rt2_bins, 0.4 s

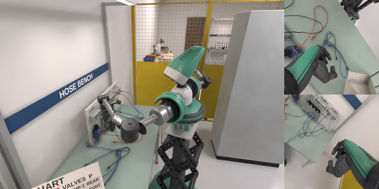R 286 -481 380, 0 0 -100, 90 43 0, 10, tips 18 29 106, 17 65 108, 7 44 74, -10 41 66, -21 39 59. L 338 412 246, -37 65 -66, -9 69 72, 11, tips 17 -29 107, 18 -65 108, 6 -43 74, -10 -40 66, -22 -39 59. Base. Camera -275 1049 886, 46 -79 -40, -87 -50 -1

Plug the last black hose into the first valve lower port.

0 128 128 128 128 128 128 227 128 128 128 128 128 128 128 128 128 128 128 128 128 128 128 122 139 106 104 151 47 226 128 128 128 128 128 128 128 128 128 128 128 128 128 128 128 128 128 128
